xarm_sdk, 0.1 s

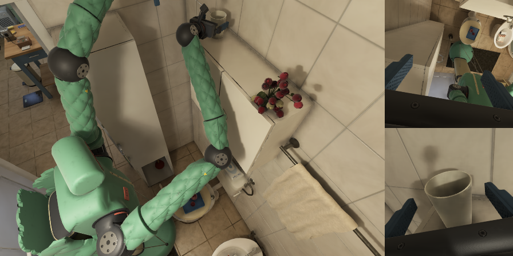R 847 297 1499, 88 44 -18, 45 -90 0, 110. L 617 429 1605, 0 0 -100, 0 -100 0, 110. Camera 352 -458 1990, 23 50 -83, 88 -47 -4
right.set_servo_cartesian([846.9, 297.2, 1498.6, 179.8, -79.5, 26.6])
right.set_gripper_position(848)
left.set_servo_cartesian([616.8, 428.9, 1605.3, 179.9, 0.1, -0.1])
left.set_gripper_position(850)

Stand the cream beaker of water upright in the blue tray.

right.set_servo_cartesian([871.6, 308.7, 1489.8, 179.7, -79.6, 26.8])
left.set_servo_cartesian([616.0, 428.0, 1605.8, 180.0, 0.0, -0.1])
